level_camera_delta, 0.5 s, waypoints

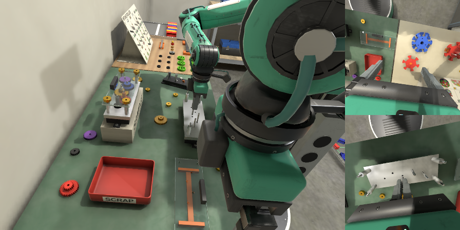R 138 455 650, 0 100 0, -1 0 -100, 5. L 87 232 134, 0 100 0, -2 0 -100, 110. Base. Camera 552, 6 62 78, 99 -10 0

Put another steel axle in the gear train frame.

R501507500500502500495 L500500500 B500500500
